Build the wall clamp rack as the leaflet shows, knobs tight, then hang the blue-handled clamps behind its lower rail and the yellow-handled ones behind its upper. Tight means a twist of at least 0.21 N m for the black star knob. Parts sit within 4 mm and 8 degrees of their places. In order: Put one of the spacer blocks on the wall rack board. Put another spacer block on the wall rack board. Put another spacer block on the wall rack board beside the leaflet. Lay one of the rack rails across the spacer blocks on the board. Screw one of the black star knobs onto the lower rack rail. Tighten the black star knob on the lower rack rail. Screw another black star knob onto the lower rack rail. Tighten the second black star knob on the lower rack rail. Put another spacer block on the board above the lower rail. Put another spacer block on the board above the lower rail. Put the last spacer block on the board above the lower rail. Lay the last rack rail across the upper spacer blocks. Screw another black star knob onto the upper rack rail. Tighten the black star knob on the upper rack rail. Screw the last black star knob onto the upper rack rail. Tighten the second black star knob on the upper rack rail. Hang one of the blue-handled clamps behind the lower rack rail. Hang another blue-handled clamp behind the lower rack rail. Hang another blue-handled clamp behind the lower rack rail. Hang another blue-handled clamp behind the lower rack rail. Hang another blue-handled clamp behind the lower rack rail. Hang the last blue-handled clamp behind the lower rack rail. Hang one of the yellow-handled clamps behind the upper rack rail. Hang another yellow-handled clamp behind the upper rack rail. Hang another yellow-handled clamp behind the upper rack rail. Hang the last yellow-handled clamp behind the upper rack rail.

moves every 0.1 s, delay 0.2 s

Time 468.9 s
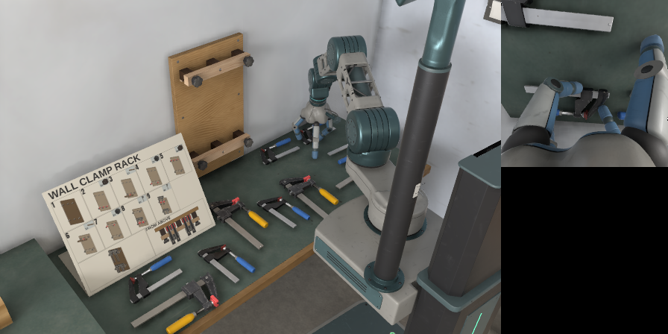C538 R560776650500599510400500507051t500482657i619500642m500552657r390500650e568663590

hold
hold
R500499500
R500498499
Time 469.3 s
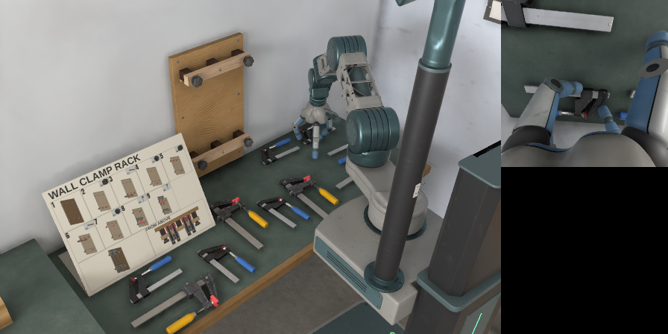C538 R560776650500599510400500507051t500482657i622500640m500552657r388500647e568663590

R500497499
R500495499
R500494498
R500493498
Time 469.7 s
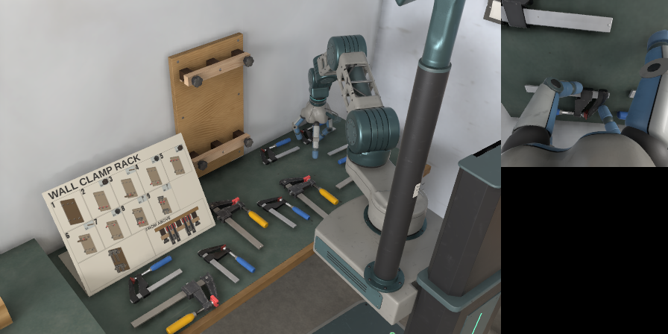C538 R560775650500599510400500507051t500482657i622500639m500552657r387500647e568662590

R500492498
R500491498
R500491497
R500492497
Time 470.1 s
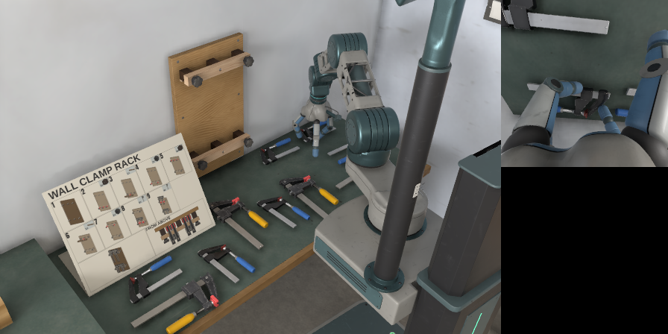C538 R560772649500599510400500507051t500482657i622500639m500552657r387500647e568660588

hold
R500498500
hold
hold
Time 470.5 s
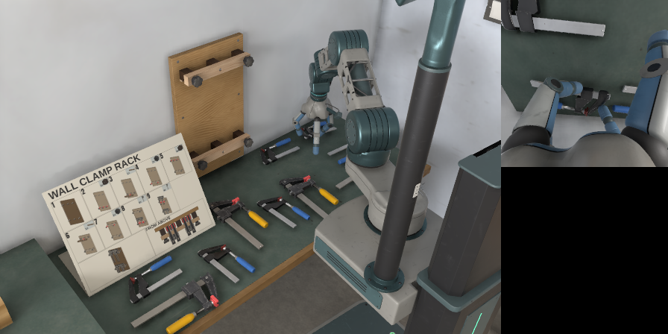C538 R560770648500599510400500507051t500482657i622500639m500552657r387500647e568658587

R500496500
R500491500
R500486500
R500482500
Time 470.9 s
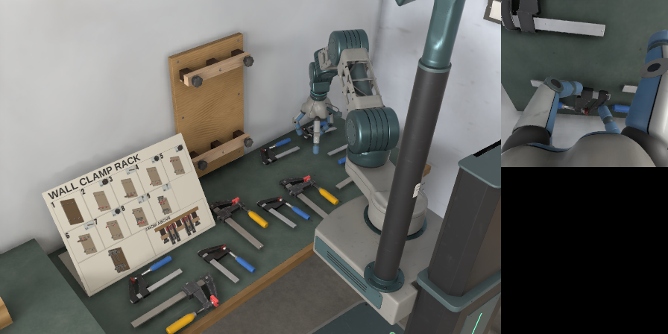C538 R560768648500599510400500507051t500482657i622500639m500552657r387500647e568657587

R500478500
R500476500
R500476499
R500476500
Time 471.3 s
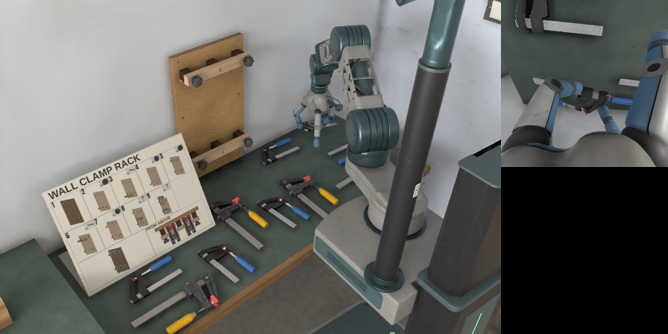C538 R560759648500599510400500507051t500482657i622500639m500552657r387500647e568652584

R500476500
R500476500
R500478500
R500479500
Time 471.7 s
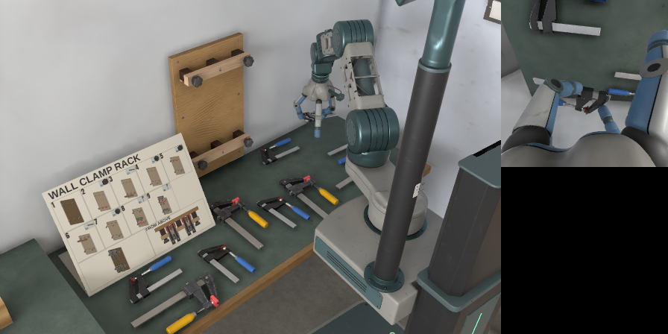C538 R560749648500599510400500507051t500482657i622500639m500552657r387500647e569647581

R500481500
R500482500
R500485500
R500488500
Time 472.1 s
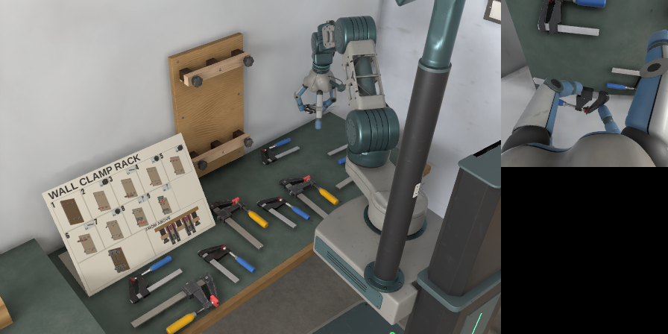C538 R560742648500599510400500507051t500482657i622500639m500552657r387500647e569644578

R500491501
R500494500
R501497499
hold
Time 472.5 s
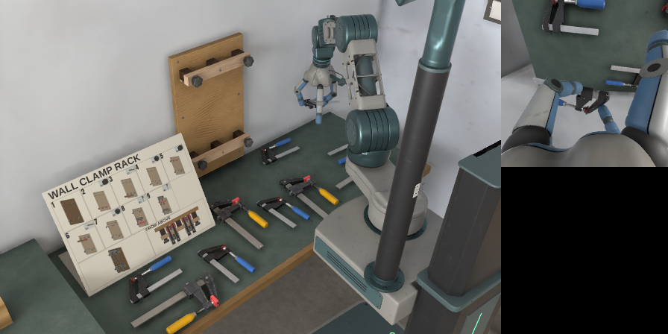C538 R560738648500599510400500507051t500482657i622500639m500552657r387500647e570643577

R500499500
hold
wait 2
R499499498t500508496i502500498m500484497
R497498495
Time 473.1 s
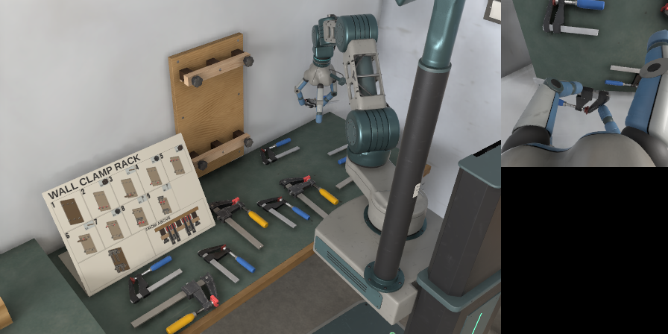C538 R560737648500599510400500507051t500482657i622500639m500552657r387500647e570643577

R494496492
R492495490
R491495488t500508497
R490497489
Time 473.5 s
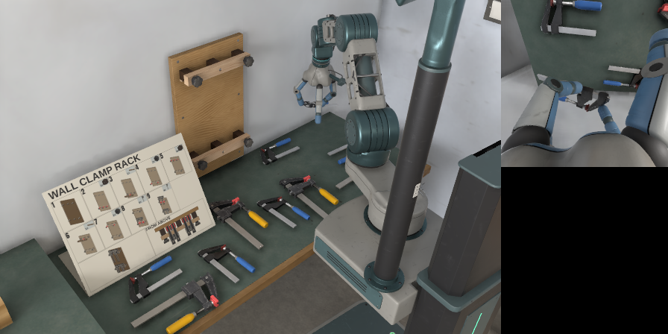C538 R558736646500599510400500507040t500486655i624500638m500545656r387500647e569640574

R500500501
R505501505
hold
hold
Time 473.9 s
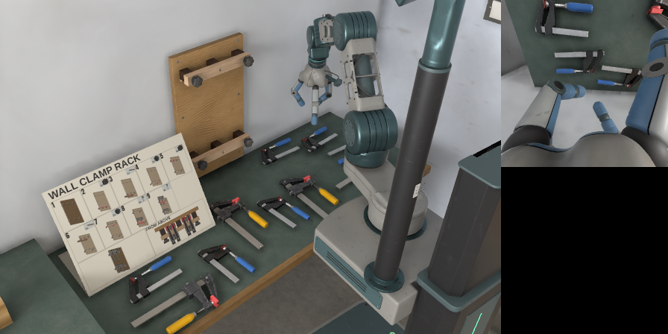C538 R557736644500599510400500507028t500490654i624500637m500536654r387500647e568640573

hold
hold
hold
Rt500499500
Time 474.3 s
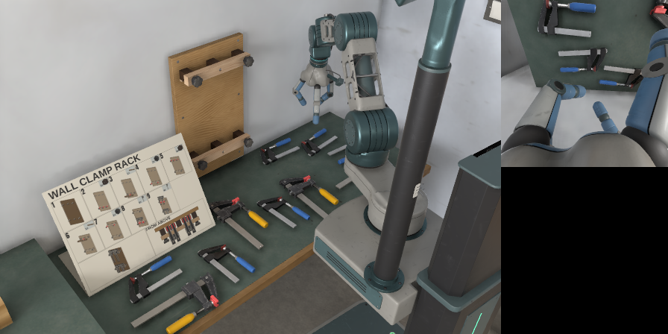C538 R557736644500599510400500507027t500490654i624500637m500536654r387500647e568640573

Rt500486506i495500504m500509504r503500502
Rt500464511i485500512m500525507r509500506
Rt500444509i478500516m500541506r516500509
Rt500432498i477500515m500548500r516500509
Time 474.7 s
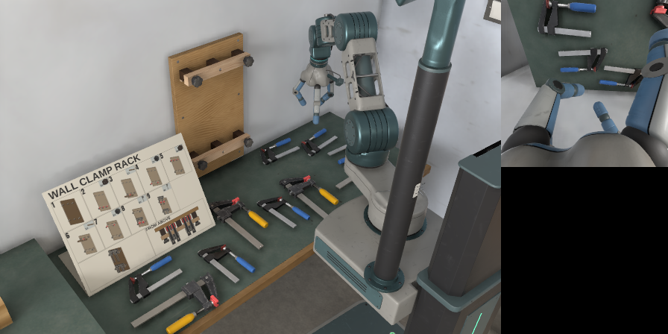C538 R557736644500599510400500507050t500475660i619500641m500545658r390500648e568640573

Rt500451493i481500511r512500506
Rm500520496
hold
Rm500503499
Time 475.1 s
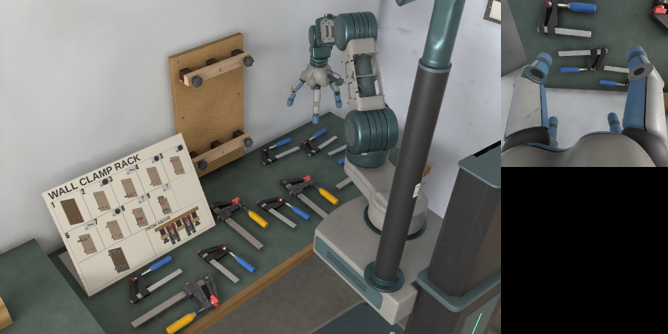C538 R557736644500599510400500507160t500408658i595500657m500591658r406500657e568640573

R500501500501500500500t500506499i492500500m500494499r508500500
R500504498503500500500t500511500i488500500m500489500r513500501
R501508495505499500500t500511500m500489500r512500500
R501512491509498500500t500511499i490500499m500489499r511500499
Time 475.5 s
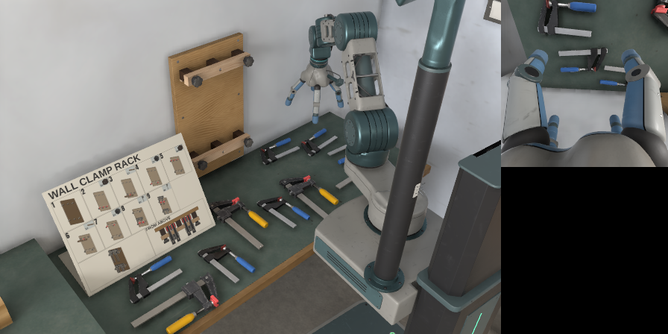C538 R557737644500599512400500507155t500413658i588500658m500587658r413500658e568639573

R501516489511498500500t500511499i490500499m500490499r510500499
R501517488512498500500t500511500i489500500m500490500r511500500
R501517489512498500500t500512500i488500500m500488500r512500500
R501517489512498500500t500513500i488500500m500488500r513500500
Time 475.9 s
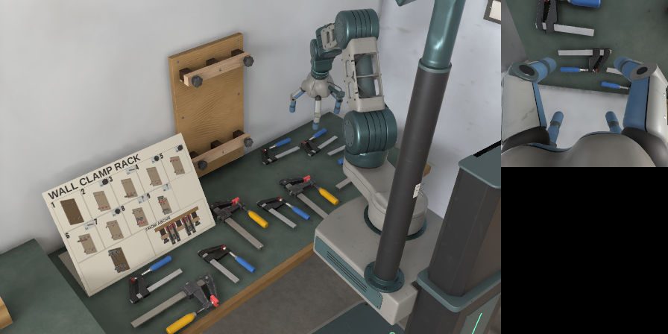C538 R557744640500596529400499503125t500429657i573500657m500573658r428500657e567635567

R501518489512498500500t500512500i488500500m500489500r512500500
R501518488512498500500t500512500i488500500m500488500r512500500
R501518488512498500500t500512500i488500500m500488500r512500500
R501517489513498500500t500512500i488500500m500488500r512500500
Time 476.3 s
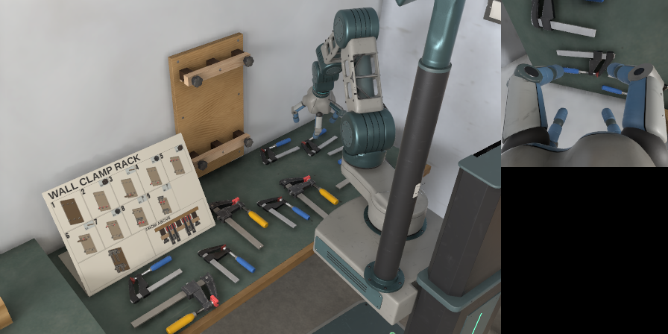C538 R557751636499590543400498500099t500443658i561500658m500561658r440500657e566634565

R501518489513498499500t500512500i488500500m500488500r512500500
R501518489512498499500t500512500i488500500m500488500r512500500
R501517490511498500500t500512500i488500500m500488500r512500500
R502513492510498500500t500512500i488500500m500487500r512500500
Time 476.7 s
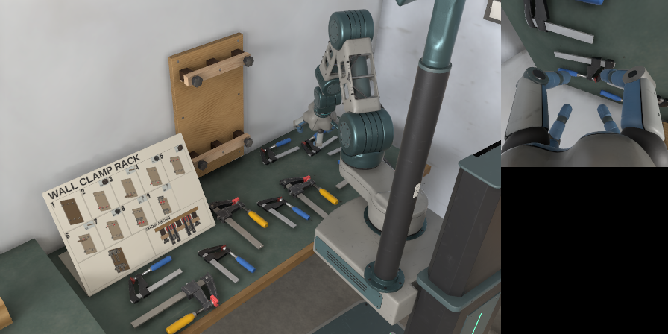C538 R558759631498580560400500496066t500460658i545500658m500545658r456500658e563637568

R501509494507498500500t500512500i487500500m500487500r512500500
R500505497t500511500i487500500m500487500r512500500
R500502499501500500500t500505500i487500500m500488500r512500500
Rt500504500i494500500m500494500r505500500
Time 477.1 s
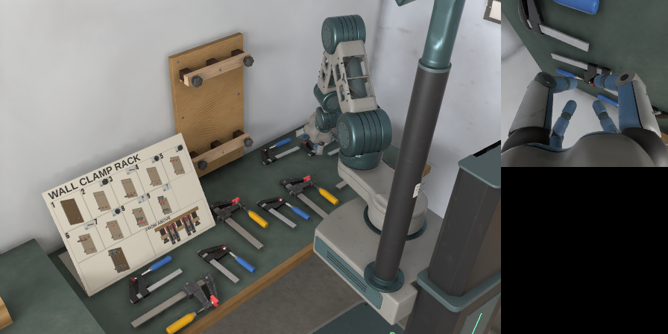C538 R558762629496575567400500494040t500473658i533500658m500532658r468500658e560642573

Rt500501500r502500500
Rt500490500i495500501m500505499r501500499
Rt500490499i488500495
Rt500489499i488500495m500505499
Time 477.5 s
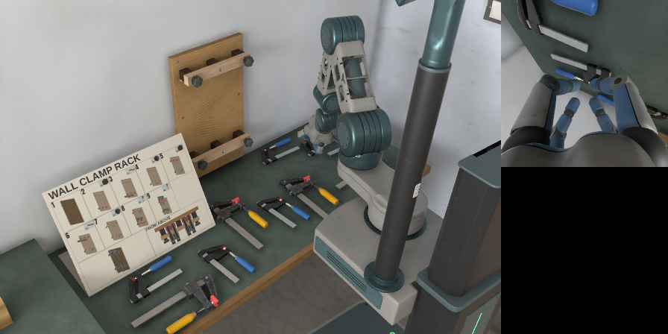C538 R558762629496574567400500495038t500471658i524500658m500528657r475500657e560643573

Rt500489500i488500495m500507500
Ri488500494m500508501
Ri489500494m500508501
Ri489500493m500508500
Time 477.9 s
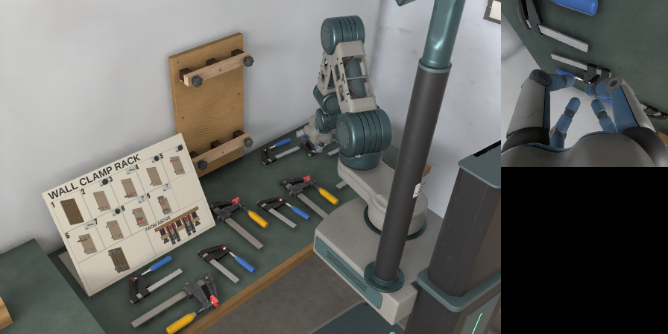C538 R558762629496574567400500495058t500458657i509500651m500536657r475500657e560643573

Rt500499500i489500493m500506500
Ri490500492
Ri490500492m500502500
Ri490500491
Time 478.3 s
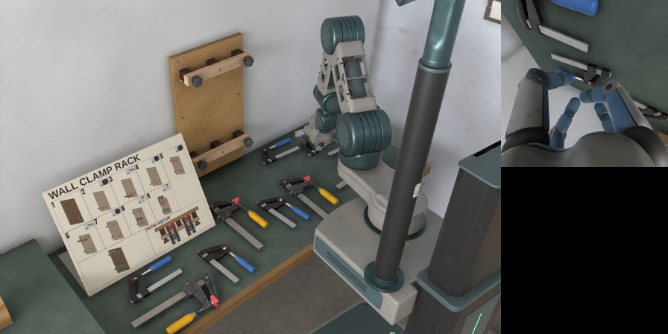C538 R558762629496574567400500495066t500457657i498500644m500542658r475500657e560643573

Ri491500491
Ri491500491
Ri493500492r505500501
Ri492500490r512500495
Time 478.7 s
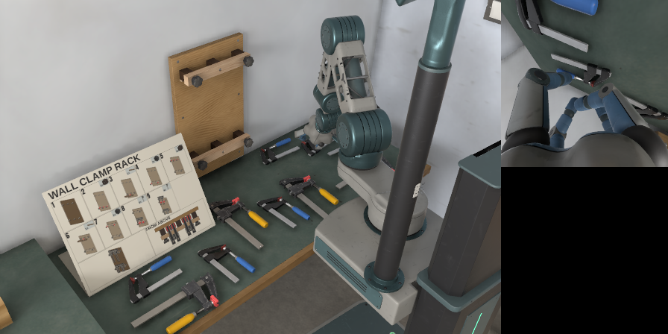C538 R558762629496574567400500495067t500457657i487500634m500543658r475500657e560643573

Ri492500490r512500495
Ri493500490r512500494
Ri494500491r512500494
hold
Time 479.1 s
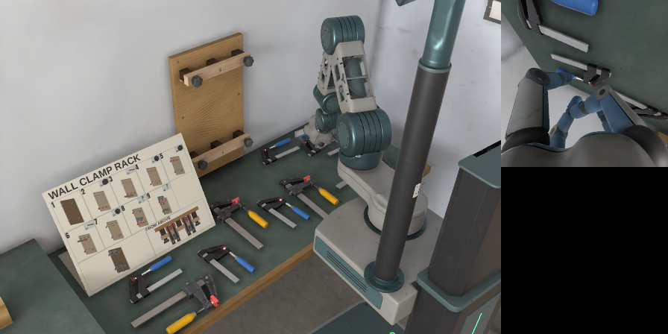C538 R558762629496574567400500495067t500457657i481500626m500543658r482500655e560643573

Ri496500492r512500494
Ri496500492
Rr512500494
Ri497500493r512500494
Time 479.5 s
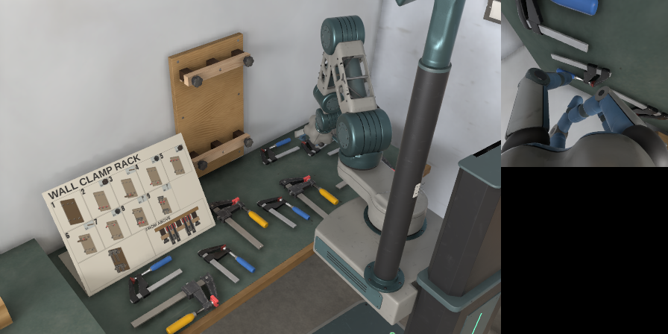C538 R558762629496574567400500495067t500457657i479500619m500543658r484500654e560643573

Ri498500493r511500493
Ri498500494r511500493
Ri499500494r511500493
Ri499500494r511500493
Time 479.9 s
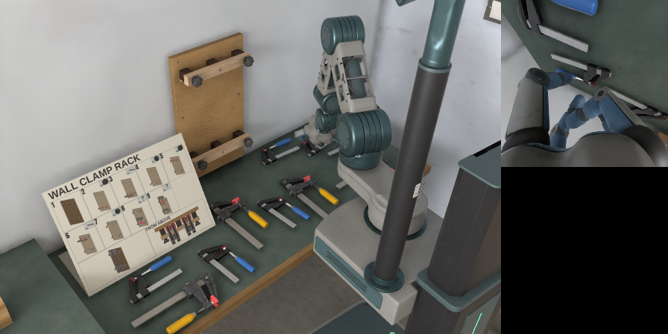C538 R558762629496574567400500495067t500457657i476500610m500543658r491500650e560643573

R500502500i500500495r511500493
R500504501i500500495r510500492
R500505501i500500495r510500492
R500505501i501500496r510500492
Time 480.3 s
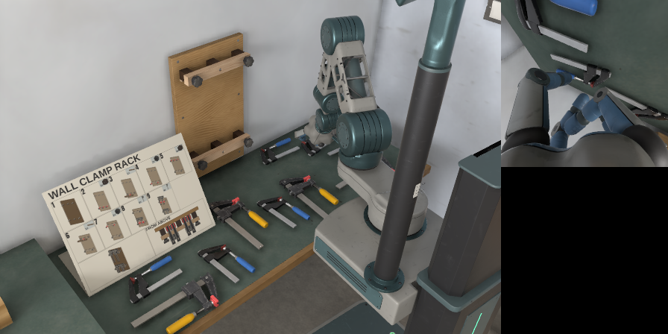C538 R558763629496574567400500495067t500457657i476500603m500543658r501500643e560643574

R500506501r509500491
R500506501r509500491
R500506501r508500491
R500505501r508500490
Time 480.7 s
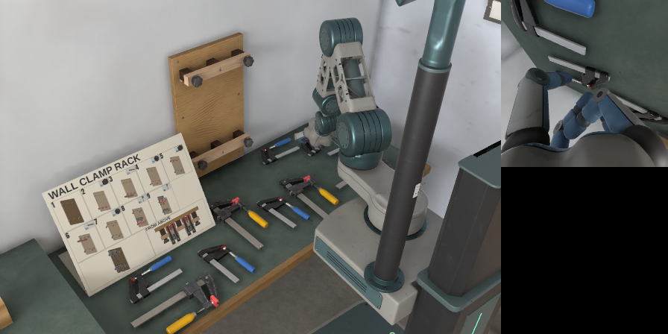C538 R558765630496574567400500495067t500457657i477500598m500543658r511500634e559646576

R500505501r507500491
R500505501i499500501r506500492
R500506501i499500501r505500492
R500506501
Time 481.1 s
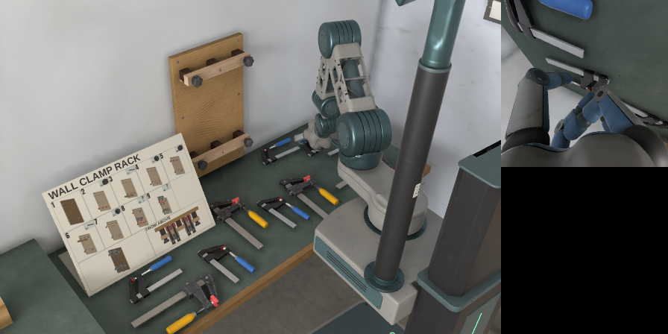C538 R558768630496574567400500495067t500457657i478500597m500543658r515500628e559648578

R500505500
R500506500
R500506500
R500506500
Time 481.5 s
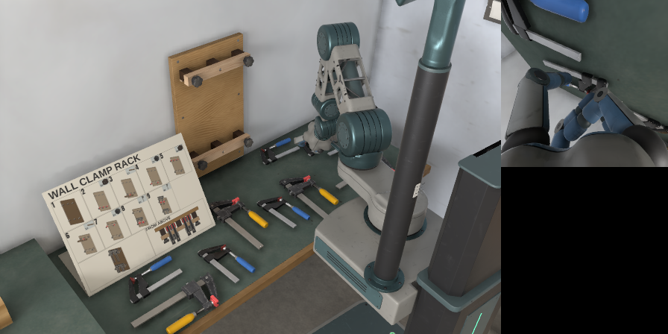C538 R558771630496574567400500495067t500457657i477500596m500543658r516500626e559650579

R500505500
R500505500
R500506500
R500506500
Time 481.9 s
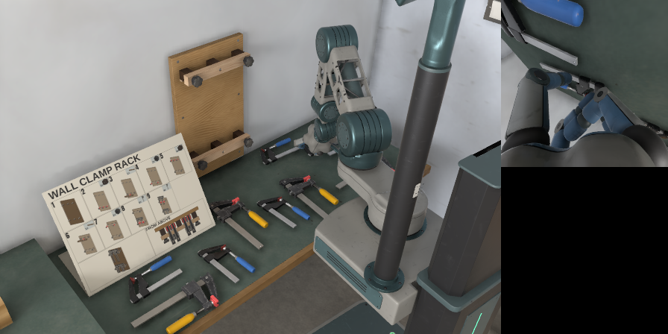C538 R558773631496574567400500495067t500457657i477500596m500543658r516500626e558652581

R500505500
hold
hold
hold
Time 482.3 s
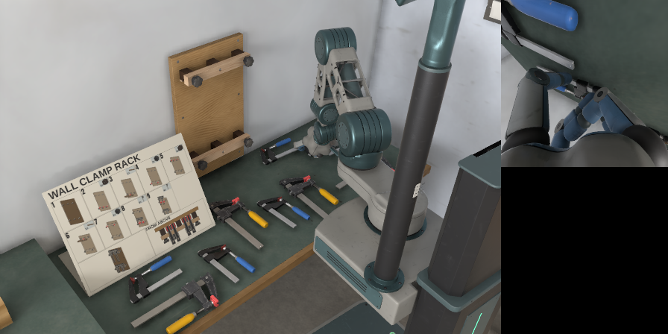C538 R558775630496574567400500495067t500457657i477500596m500543658r516500626e558654582

R500501500
R500501499
R500501499
R500502499
R500502500
